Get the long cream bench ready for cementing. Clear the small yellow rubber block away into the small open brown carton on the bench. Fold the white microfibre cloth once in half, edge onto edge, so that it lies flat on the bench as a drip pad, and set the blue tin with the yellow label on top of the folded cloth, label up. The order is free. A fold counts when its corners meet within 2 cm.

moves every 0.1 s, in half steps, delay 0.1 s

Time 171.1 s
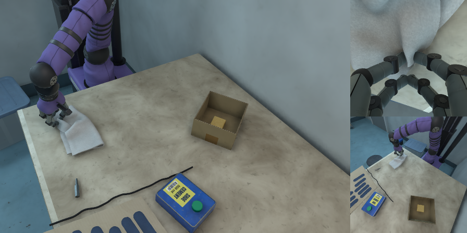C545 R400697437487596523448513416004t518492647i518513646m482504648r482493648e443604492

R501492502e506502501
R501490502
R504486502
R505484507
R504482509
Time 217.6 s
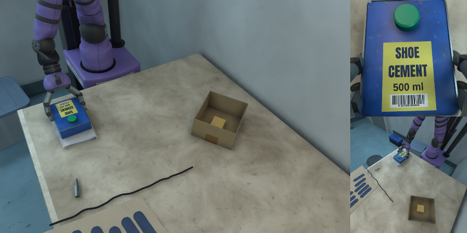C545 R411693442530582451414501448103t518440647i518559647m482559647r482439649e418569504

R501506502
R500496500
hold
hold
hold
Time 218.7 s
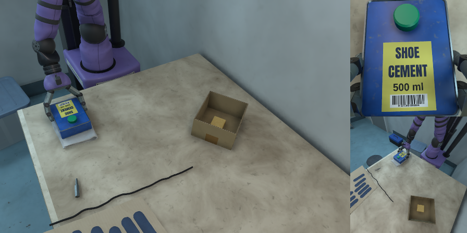C545 R411693442530582451414501448105t518439647i518560647m482560647r482437648e418569504

R500502500t500498500i500501501m500501501r500499501
Rt500498500i500501501m500501501r500498501
Rt500492500i500505501m500505501r500496501
Rt500489500i500511500m500512500r500494500
Rt500491499i500510499m500512499r500494499
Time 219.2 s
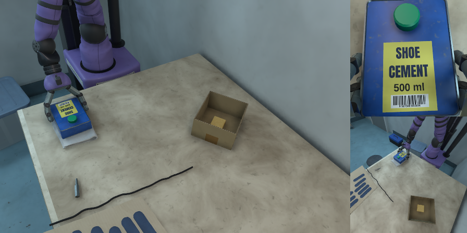C545 R411693442530582451415501448122t518430647i518568648m482570647r482429648e418569504

Rm500509498r500496498
Rm500504499r500498499
Rm500501500
Rm500498501r500500499
Rm500496501r500502500
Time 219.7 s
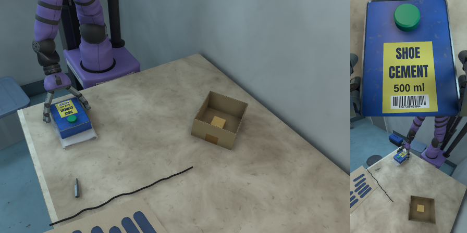C545 R411693442530582451415501448126t518425646i518574647m482578646r482425646e418570503

Rm500495501
Rm500496501
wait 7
R500494500
R500488500
R500484500
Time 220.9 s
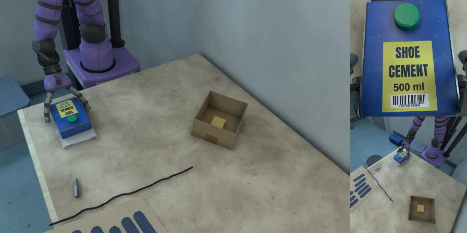C545 R411693442530582451414501448126t518426646i518574647m482574647r482426646e418569505

R500480500
R500474500
R500468500
R499462498
R499456498
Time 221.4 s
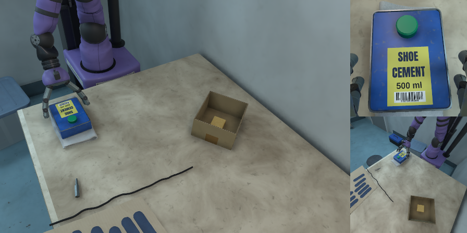C545 R411686442530582451414501448126t518426646i518574647m482574647r482426646e418567515

R503450498
R508446497
R508444494
R508446494
R508448494
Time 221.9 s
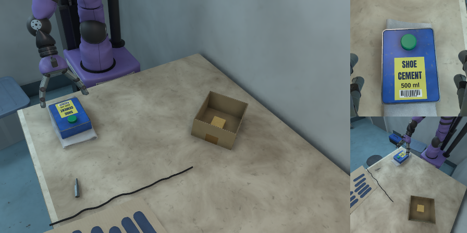C545 R412671441530582451414500448126t518426646i518574647m482574647r482426646e417565530

R509452496
R510462498
R508472497
R506484498
hold
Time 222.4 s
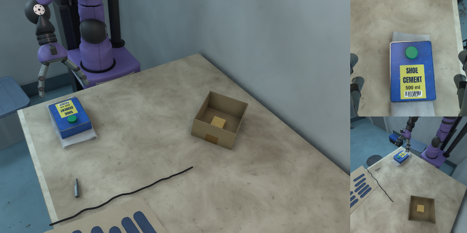C545 R414661440530582451414500448126t518426646i518574647m482574647r482426646e417565538

R500500500
hold
hold
hold
hold
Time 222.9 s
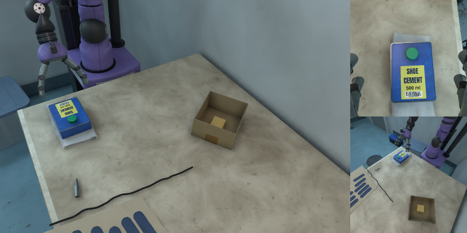C545 R414661440530582451414501448126t518426646i518574647m482574647r482426646e417565538

hold
hold
hold
hold
hold
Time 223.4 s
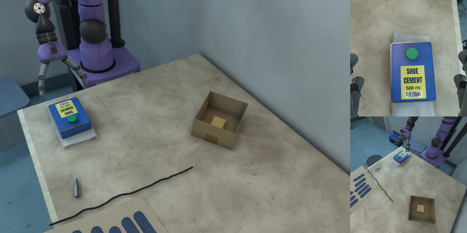C545 R414661440530582451414501448126t518426646i518574647m482574647r482426646e417565538

done
